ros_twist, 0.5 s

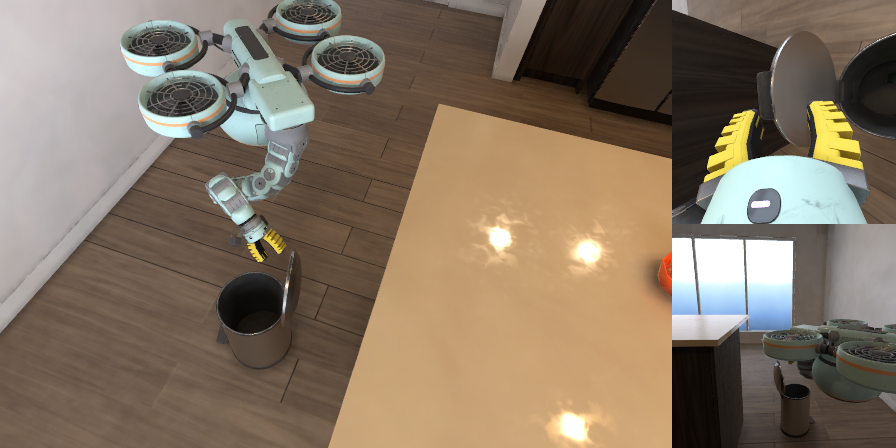R 534 -174 632, 65 31 -69, -32 -72 -62, 48. Camera 1218 -337 1677, -53 29 -79, 43 90 4

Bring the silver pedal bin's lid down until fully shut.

twist: {linear: {x: 0.052, y: 0.064, z: -0.013}, angular: {x: -0.33, y: -0.11, z: 0.33}}
gripper: {position: 0.047}
